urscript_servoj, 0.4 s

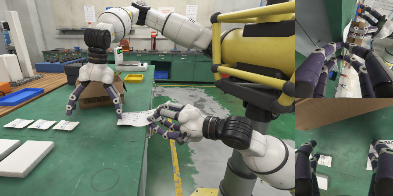R joints -62 147 56 101 -77 67 71, 736 -259 37, 13 -2 -99, -97 18 -13, 202, tips 29 -117 235, 29 117 235, -29 117 234, -29 -116 235. L joints -14 -3 -32 139 -153 58 -20, 469 -129 23, 54 -82 -19, 26 -4 96, 0, tips 29 11 236, 29 -13 236, -29 -14 236, -29 10 236. Torso joints 561. Camera 698 477 376, -27 -89 -36, -96 29 1
servoj([-1.0784, 2.5654, 0.9857, 1.7612, -1.3361, 1.1741, 1.2314]) # right
rq_move(0) # right
set_thumb([0.029, -0.117, 0.235]) # right
set_index([0.029, 0.117, 0.235]) # right
set_middle([-0.029, 0.117, 0.234]) # right
set_ring([-0.029, -0.116, 0.235]) # right
servoj([-0.2480, -0.0568, -0.5588, 2.4211, -2.6634, 1.0065, -0.3518]) # left
rq_move(255) # left
set_thumb([0.029, 0.011, 0.236]) # left
set_index([0.029, -0.013, 0.236]) # left
set_middle([-0.029, -0.014, 0.236]) # left
set_ring([-0.029, 0.010, 0.236]) # left
set_torso([0.561])

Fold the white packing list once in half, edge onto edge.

servoj([-1.0756, 2.5648, 0.9817, 1.7709, -1.3506, 1.1652, 1.2442]) # right
set_index([0.029, 0.116, 0.234]) # right
set_middle([-0.029, 0.116, 0.235]) # right
servoj([-0.0891, -0.1849, -0.5401, 2.4497, -2.7573, 1.4174, -0.0601]) # left
set_thumb([0.029, -0.007, 0.228]) # left
set_index([0.029, 0.013, 0.224]) # left
set_middle([-0.029, 0.011, 0.224]) # left
set_ring([-0.029, -0.015, 0.224]) # left
